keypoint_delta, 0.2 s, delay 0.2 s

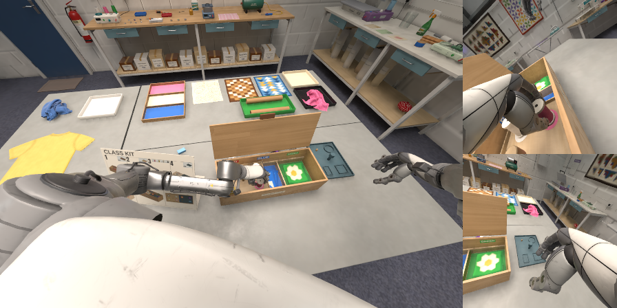R 517 485 261, -22 97 13, 50 0 87, 49, tips 13 18 134, 25 83 135, 7 84 135, -11 84 131. L 139 711 331, 26 96 4, -92 26 -29, 29, tips 15 -28 134, 26 -73 135, 6 -73 135, -11 -68 131. Base. Head 20 54. Camera 801, 0 82 58, 100 0 0

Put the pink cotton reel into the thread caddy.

R500500500502500504498500496t500500500m500500500r500500500 L500500500495501498505498502t500503500i500497500m500497500r500496500 B500500500
